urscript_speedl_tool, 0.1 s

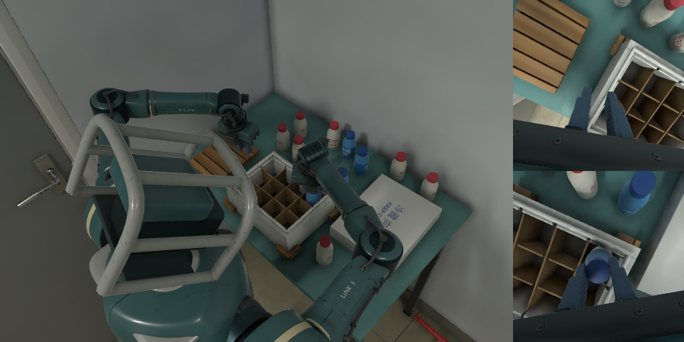R 76 975 744, 5 97 25, 98 0 -18, 29. L -121 924 875, 8 99 15, 86 0 -52, 20. Base. Camera 1883, -7 76 64, 100 9 0

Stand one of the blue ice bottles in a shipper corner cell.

speedl(in_tool([-0.012, 0.002, 0.027, 0.00, 0.00, 0.00]), a=5) # right
rq_move(255) # right
speedl(in_tool([0.000, 0.000, 0.000, 0.00, 0.00, 0.00]), a=5) # left
rq_move(209) # left
set_base([0.000, 0.000, 0.00])
